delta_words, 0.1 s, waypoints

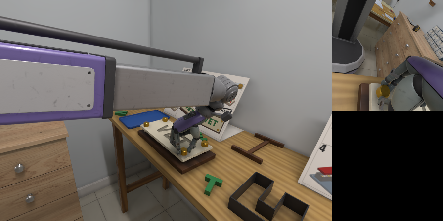R 64 322 484, 0 100 0, -100 0 -6, 17, tips 14 29 122, 23 62 123, 6 60 122, -8 28 65, -17 31 56. Base. Camera 391, 1 36 93, 100 -2 0

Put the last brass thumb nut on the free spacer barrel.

R up 1 cw 3 close 14t503515495i499491498m500495498r500500499l500500501 B500500500
